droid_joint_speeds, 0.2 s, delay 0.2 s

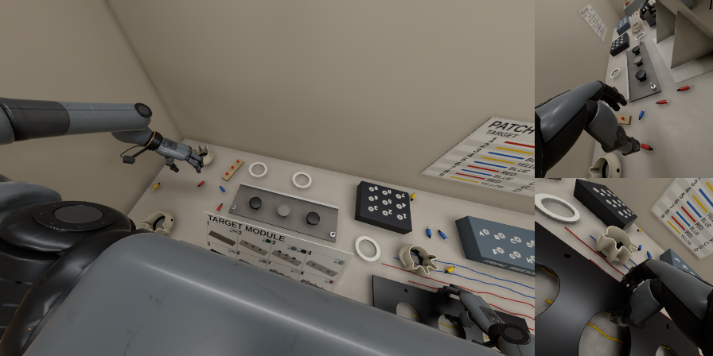R joints -41 39 17 98 72 -36 -37, 259 -559 27, 0 0 -100, 100 2 0, 48, tips 16 14 124, 26 79 125, 6 79 125, -13 40 60. L joints 37 103 -69 103 145 -46 -91, 410 433 193, 0 0 -100, -36 93 0, 70, tips 17 -4 124, 27 -90 125, 6 -90 125, -13 -40 66. Torso joints 812. Base. Head 17 57. Camera 117 21 753, 52 16 -84, 29 -96 0

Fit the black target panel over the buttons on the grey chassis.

[-0.03, 0.01, 0.02, 0.06, -0.01, -0.01, 0.04, 0.65, 0.000, 0.000, 0.000, 0.000, 0.000, 0.000, 0.000, 0.000, 0.000, 0.000, 0.000, 0.000, 0.00, 0.00, 0.00, 0.00, 0.01, 0.00, -0.01, 0.28, 0.000, 0.000, 0.000, 0.000, 0.000, 0.000, 0.000, 0.000, 0.000, 0.000, 0.000, 0.000, 0.000, 0.000, 0.000, 0.00, 0.00, 0.00]
